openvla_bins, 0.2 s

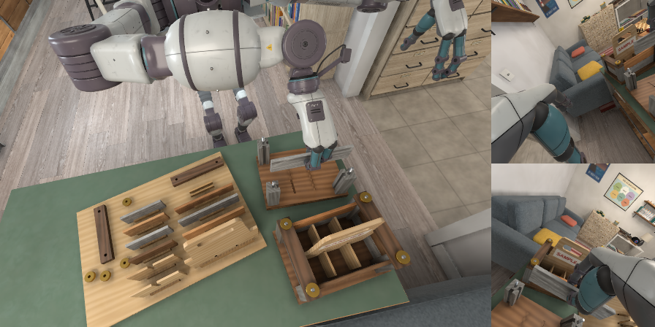R 166 -20 586, 9 52 85, 15 84 -53, 2, tips 21 46 152, 34 68 155, 7 69 154. L 512 -304 684, 8 50 86, -34 -80 49, 119, tips 21 14 152, 30 -130 154, 6 -130 154. Camera 1523, -7 -50 -86

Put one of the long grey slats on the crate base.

144 137 141 128 129 130 0 128 128 128 128 128 128 128 128 128 128 128 128 128 128 128 255 128 128 128 128 128 128 128 128 128
